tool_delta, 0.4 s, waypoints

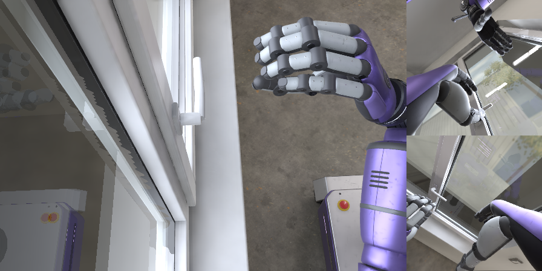R 139 414 657, 0 100 0, -100 0 -2, 168, tips 26 -18 216, 37 182 218, 7 183 219, -22 184 213, -49 181 180. L 71 575 419, -100 0 -2, 0 100 0, 71, tips 26 -33 218, 37 -130 219, 7 -130 219, -22 -131 212, -48 -135 191. Camera 1842, -6 89 45, 100 7 0

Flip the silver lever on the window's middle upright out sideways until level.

R500500500500500500500 L500499486500499500501t500500500i500499500m500500500r500500500l500500500
